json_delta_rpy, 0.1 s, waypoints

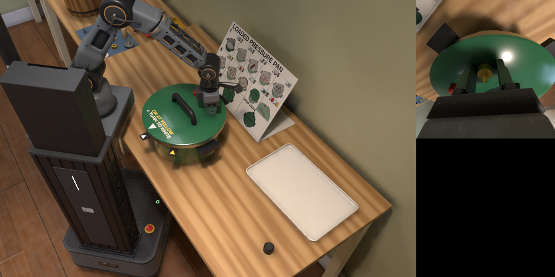R 90 -432 182, 0 0 -100, -95 -32 0, 42. Base. Camera -928 -616 1254, 63 12 -77, 18 -98 0

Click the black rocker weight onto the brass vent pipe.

{"arm": {"position": {"x": -4.0, "y": -0.8, "z": 74.6}, "rotation": {"roll": 0.3, "pitch": 0.3, "yaw": 0.4}}}
